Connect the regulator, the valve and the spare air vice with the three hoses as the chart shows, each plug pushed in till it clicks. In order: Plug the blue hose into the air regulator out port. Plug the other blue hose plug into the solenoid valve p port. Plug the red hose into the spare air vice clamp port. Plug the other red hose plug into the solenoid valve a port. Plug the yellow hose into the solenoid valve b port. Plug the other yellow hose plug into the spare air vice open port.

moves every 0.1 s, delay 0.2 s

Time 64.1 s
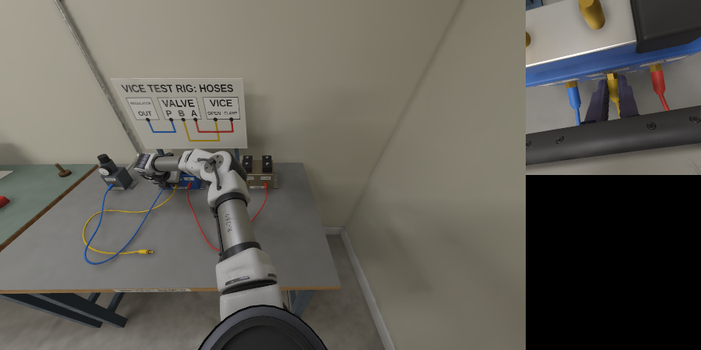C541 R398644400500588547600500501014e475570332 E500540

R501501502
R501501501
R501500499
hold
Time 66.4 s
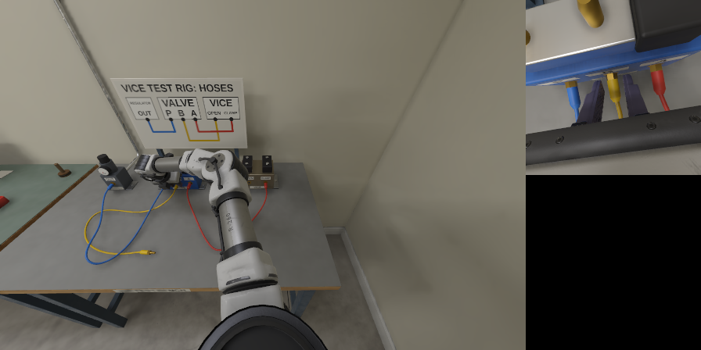C541 R398644400499587549600501502028e477569332 E500540

R499470475500504500500
R497467461500511500500
R495473454500520500500
R495483454500527499500
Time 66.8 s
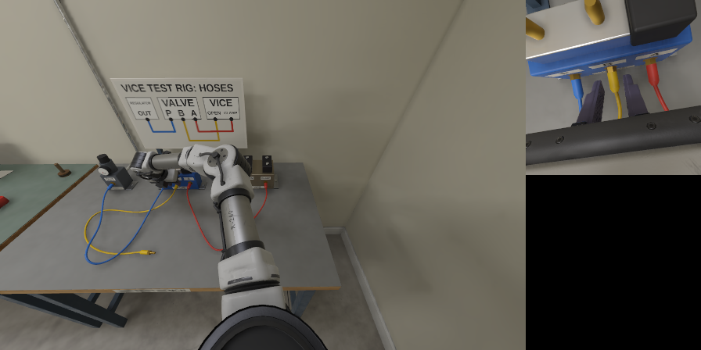C541 R398636393500587549600501498028e478561331 E500540

R494492456500531499500
R494497457500532500500
R494499457500532500500
R493500457499532500500
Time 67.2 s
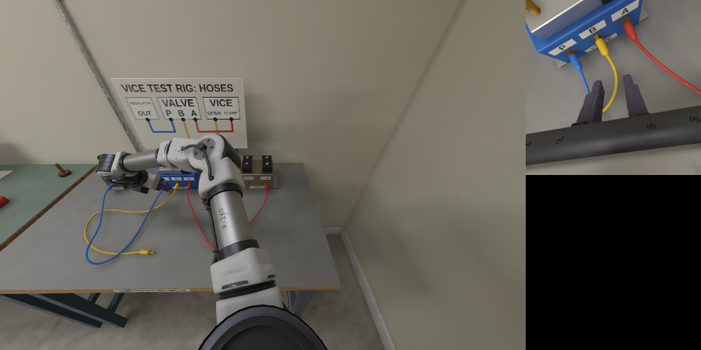C541 R396630378516587547595500468028e472557328 E500540

R493501457499532499500
R493501457500532499500
R493501457500532499500
R492501456500532500500
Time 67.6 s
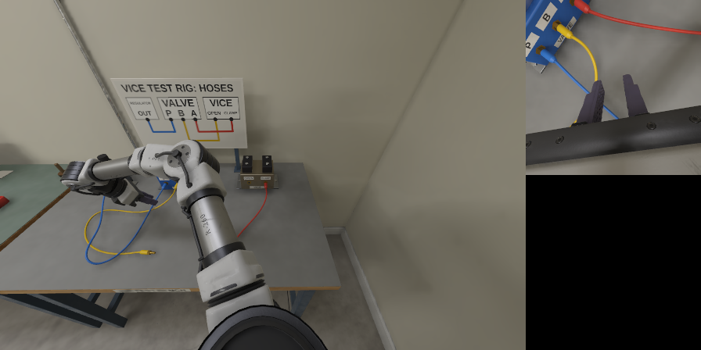C541 R393629361534587535572500430028e460558324 E500540

R492502456500532500500
R491503456500532500500
R491508456500530500500e484505490
R490513455500528500500e484502489
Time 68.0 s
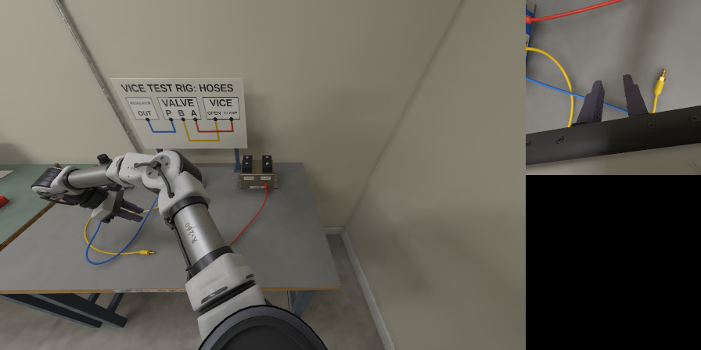C541 R390630341548587515530500404028e449563319 E500540

R492519463500522500500e487504492
R495524478499514500500e492512497
R498521492499506500500e496513500
R500513498
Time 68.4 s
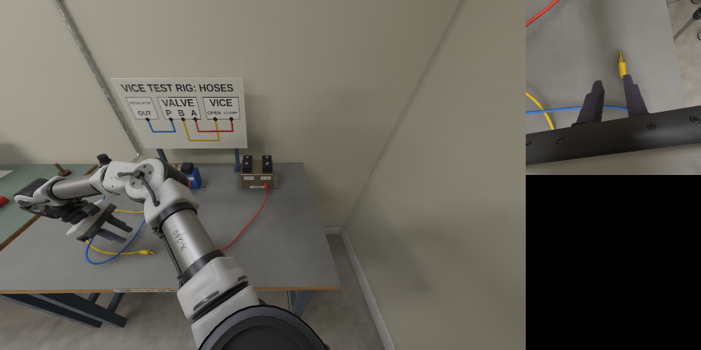C541 R386634326550586499498501400028e445564316 E500540

hold
hold
hold
R508506501
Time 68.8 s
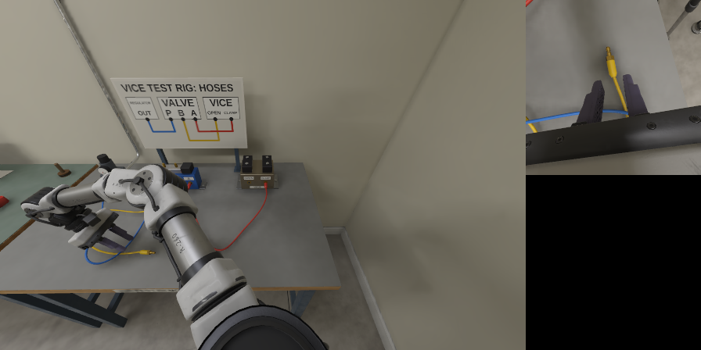C541 R386640324550586496492500400028e444567316 E500540

R516513501
R522521501500501500500
R521523500
R515524500
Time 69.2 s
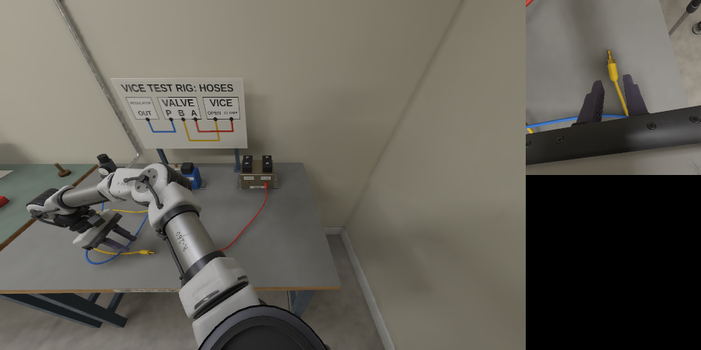C541 R389642324550586496492500400028e446567318 E500540

R509521500
R504517500
R502512500
hold
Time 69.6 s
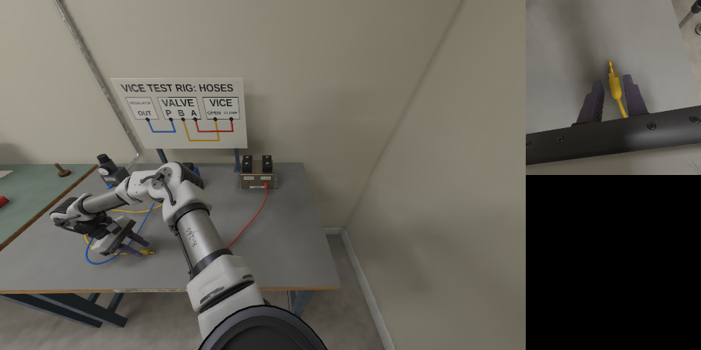C541 R395651324550586496491500400028e451570321 E500540

R500502500
hold
R499500500500500500472
hold
hold
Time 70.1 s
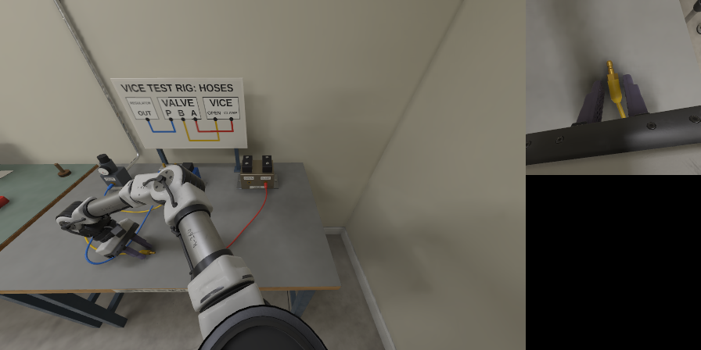C541 R396655324550586496491500400028e451572321 E500540

hold
hold
hold
hold
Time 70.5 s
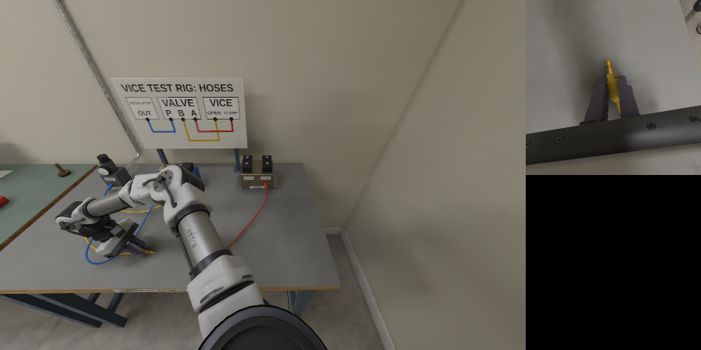C541 R396655324550586496491500400014e451572321 E500540

hold
R505486503
R510471507500499500500
R520458514500495501500
R530455520500489500500
R542462528500481500500
R549474533500474500500
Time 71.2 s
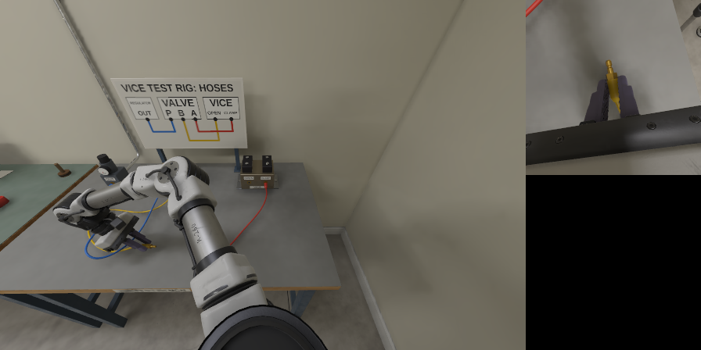C541 R399645327550587497494500400014e456565323 E500540

R553487535500470500500
R553494535500469499500e556482509
R553498534500469499500e562491509
R552499534500469500500e568500508
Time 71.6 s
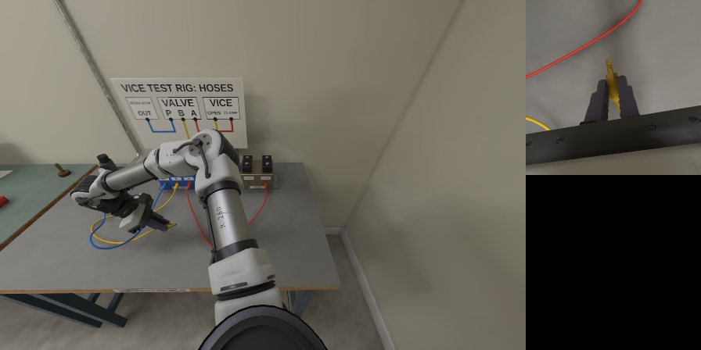C541 R418634339547587513527500404014e475552327 E500540

R552500534500469500500e572504504
R551500533500469500500e575512500
R551500533500469499500e577508492
R551500533500469500500e577514486
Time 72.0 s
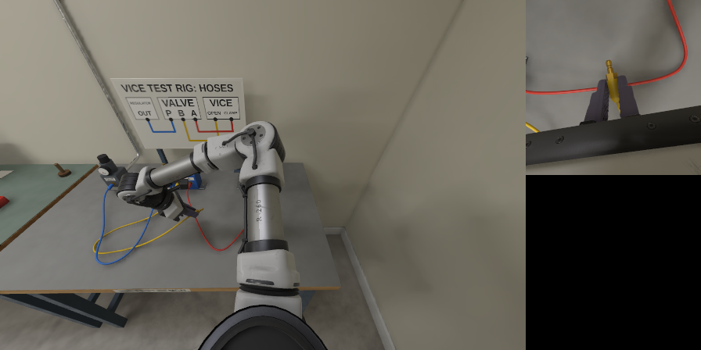C541 R439633352537587532565500424014e502551330 E500540

R551500533500469500500e575511478
R550501533500469500500
R550504536501469500500
R548509539501471500500
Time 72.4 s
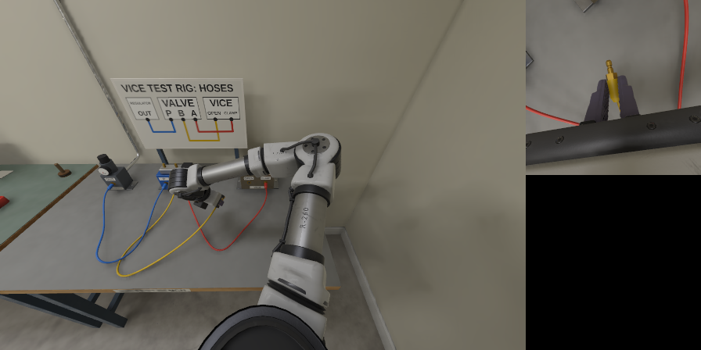C541 R459634365520587544591500458014e533556325 E500540

R539516542500479500500
R527522541500487499500
R513524534500493499500
R505520525
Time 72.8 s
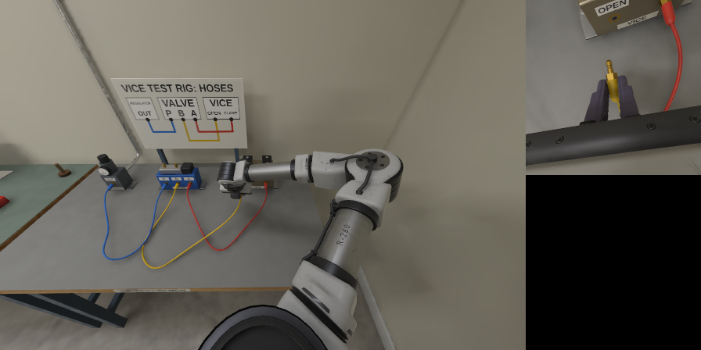C541 R478637380502587549600501494014e553558313 E500540

R500512513
hold
hold
hold
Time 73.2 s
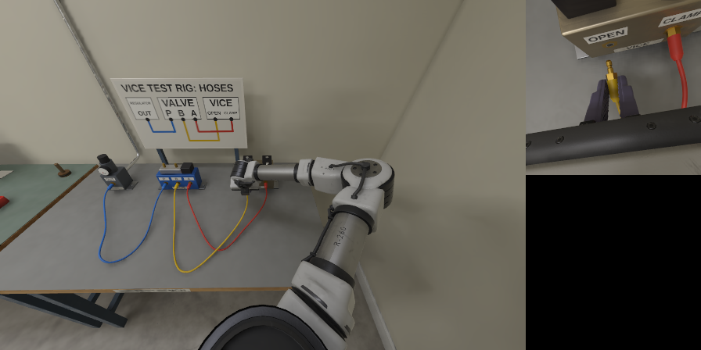C541 R481645391500587549600500501014e553564315 E500540

hold
R502499505
R505498509499500501500
R505499511
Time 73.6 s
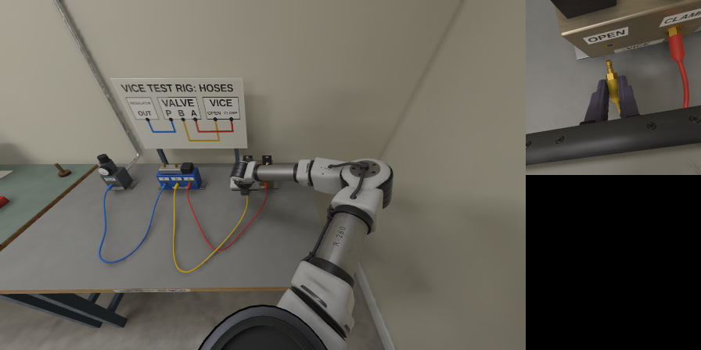C541 R481645391500587549600500500014e553564315 E500540

R503499510
R500500508
R500500508
R500500507
